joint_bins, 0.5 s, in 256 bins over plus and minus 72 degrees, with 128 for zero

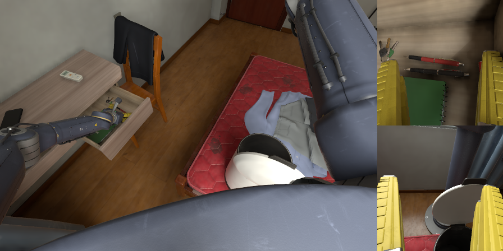R joints 97 19 120 104 -19 123 -95, 183 -490 440, -60 76 -23, 79 62 -1, 110. L joints 60 23 -110 52 7 -14 -102, 790 197 44, 70 -26 -67, -52 -82 -23, 110. Camera 88 -18 848, 53 -14 -84, -26 -97 0

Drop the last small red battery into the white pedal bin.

128 128 128 128 128 128 128 255 126 133 131 134 124 126 128 255
